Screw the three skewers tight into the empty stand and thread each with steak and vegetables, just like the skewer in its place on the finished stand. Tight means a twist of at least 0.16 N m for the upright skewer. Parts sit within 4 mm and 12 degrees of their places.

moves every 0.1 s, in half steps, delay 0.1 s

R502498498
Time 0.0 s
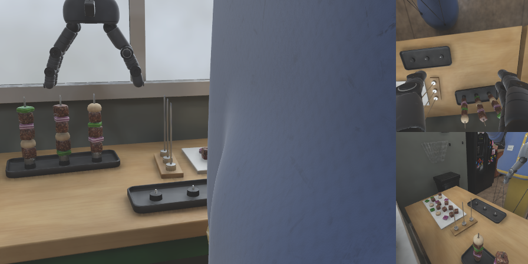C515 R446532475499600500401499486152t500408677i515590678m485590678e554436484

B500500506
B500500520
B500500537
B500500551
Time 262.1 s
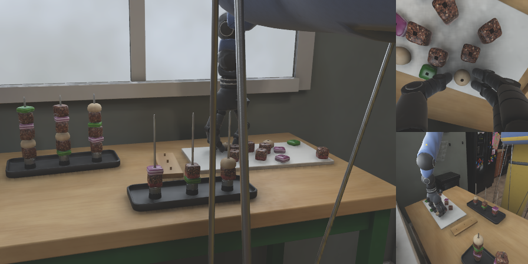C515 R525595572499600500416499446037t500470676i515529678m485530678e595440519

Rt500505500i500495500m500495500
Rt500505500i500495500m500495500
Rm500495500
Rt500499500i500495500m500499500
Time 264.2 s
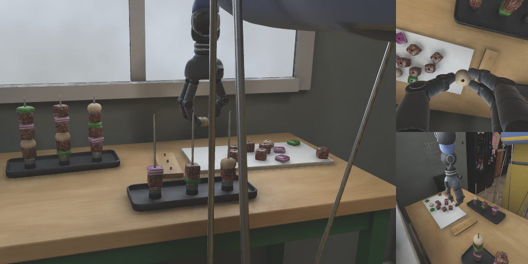C515 R504565536498600501409499458026t500475676i515522677m485526678e597423521

R484448395498508498500e498478500
R484448395498510498500e498482500
R484448395498510498500e494482499
R486450395498508498500e486486501
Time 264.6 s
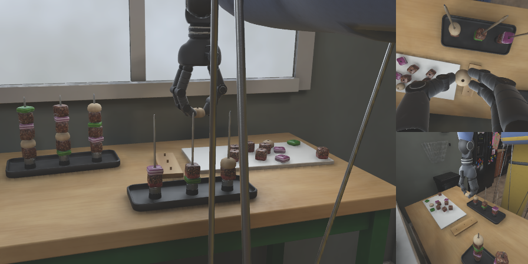C515 R501554513499600501407499464026t500475676i515522677m485526678e597418521

R485450407498508500500e486480501
R489462419498506498500
R489468441498504498500i500499500m500492498
R494482458498504498500
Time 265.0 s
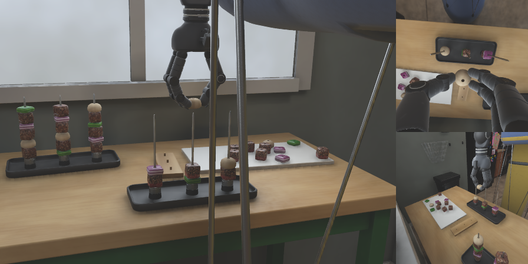C515 R499545496499600501405499469026t500475676i515522677m485526678e593414521

R497488474
R497494484
R496494489
hold
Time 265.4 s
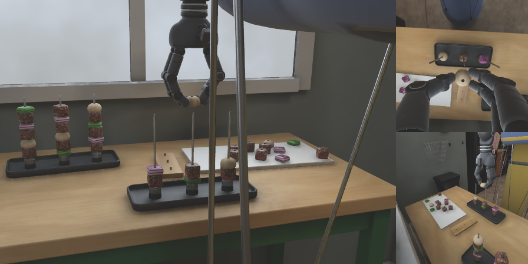C515 R498544493499600500405499470026t500475676i515522677m485526678e592413521

hold
R499498496
hold
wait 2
R500500488
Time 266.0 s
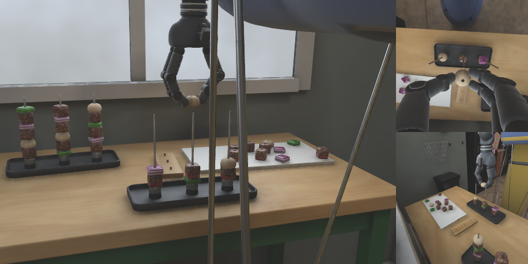C515 R498544492499600500405499470026t500475676i515523677m485526678e592413521

R502502477
R503504473
R504504477
R503506483
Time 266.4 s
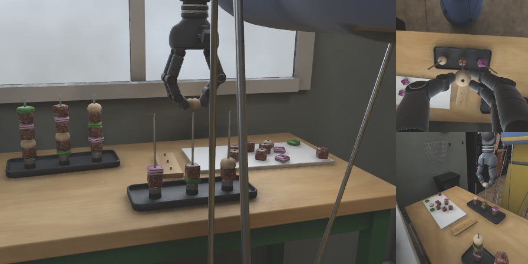C515 R499545488499600500405499470026t500475676i515523677m485526678e591415521

R502508489
R501510494
R500512498
R498518498e500512500
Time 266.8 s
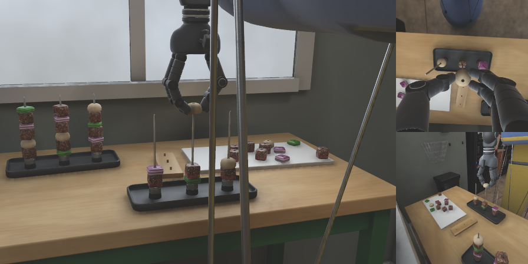C515 R499548487499600500405500470026t500475676i515523677m485526678e591417521

R497528496e494516499
R497546496
R499562496502502502500
R499562496511502504500
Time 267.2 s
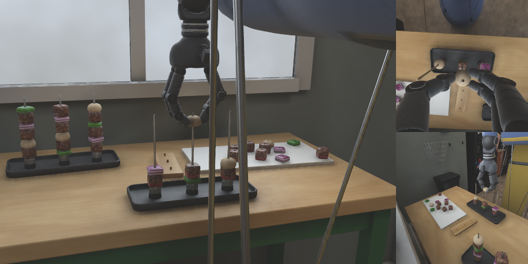C515 R499558487499600501405499470026t500475676i515523677m485526678e589423520

R501560494520500507500
R502552491528500509500e480534493
R502546489532500510500e474532493
R500544490532500510500e470536491
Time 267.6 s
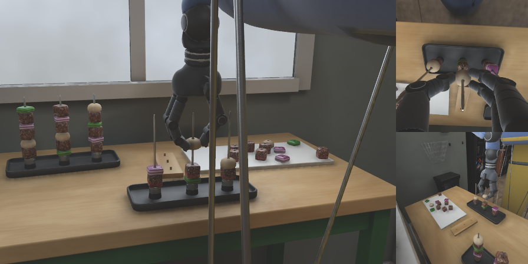C515 R499570487494598519405500470026t500475676i515523677m485525678e585431519

R500544492528500509500t500505499m500494498
R499532494517498505500t500502500i500499500m500498500
R499520496t500499500i500501500m500501500
R499508496502500502500t500498500i500503500m500503500
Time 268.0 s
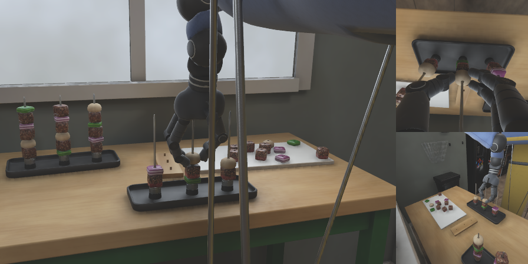C515 R499578486490595531405500470027t500474676i515522677m485526678e580438517

Rt500497499i500504500m500504499
R500498498t500496500i500505500m500504500
Rt500493500i500509500m500506500
Rt500493501i500508501
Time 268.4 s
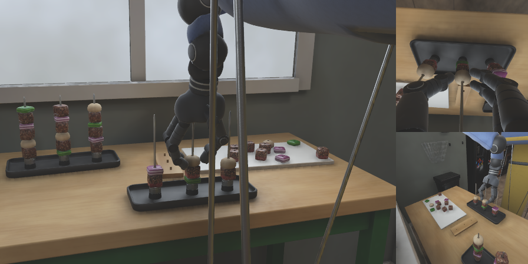C515 R499578486489594531405499470037t500470676i515528677m485531678e580438517

hold
R499496496
R502484487
R506470477
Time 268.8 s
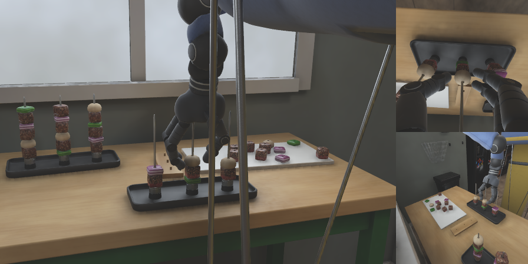C515 R500577485489594531405499470046t500465677i515533678m485534678e580438517

R513450461e494472503
R525436450e495460505
R558452463498504498500e532468510
R594482482495506497500i500499500e582490513
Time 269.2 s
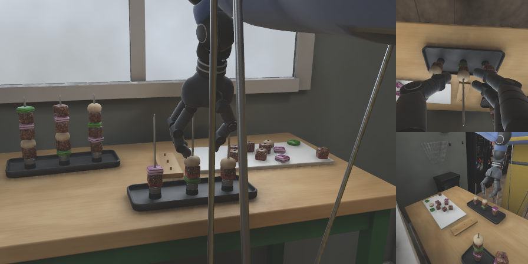C515 R507566477489595531404499471046t500465677i515534678m485534678e582431519

R616500499493506497500t500503499i500497499m500497499e616496513
R622504508491506498500t500502500i500498500m500498500
R616506521491508496500t500503500
R612508534491508496500t500501500e658490495
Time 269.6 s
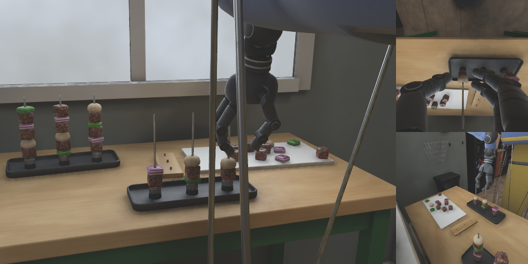C515 R533567479493596526403499476042t500467676i515532678m485532678e609430520

R601508552491508498500t500502500i500498500m500498500e658480485
R589508571491508498500t500499500i500499500m500500501
R579510583491508498500t500500501m500499500
R572512592489508498500t500499500e614484468
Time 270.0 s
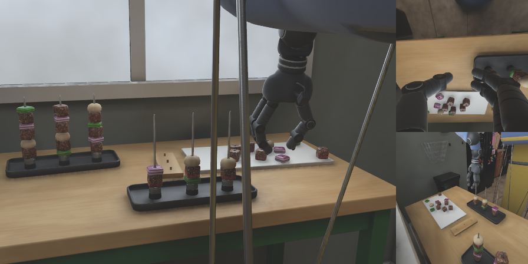C515 R553570494496598520402499481041t500468676i515531678m485532678e640427516

R567510595489508498500t500501500e609500465
R565506598492508500500e602518458
R567504597494508499500i500499500m500499500e581504466
R565504596492508500500i500499500m500499500
